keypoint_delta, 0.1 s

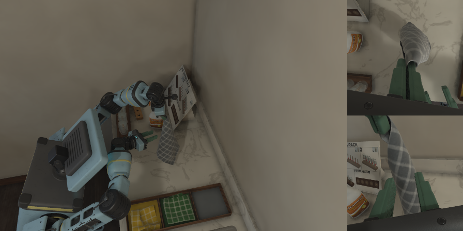R -101 1057 896, 77 25 58, 60 0 -80, 30. L -43 995 970, 18 97 16, 2 16 -99, 2. Base. Camera 1396, 1 71 70, 100 -1 0

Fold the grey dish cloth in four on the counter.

R500500500 L500500498498498513503498503 B500500500
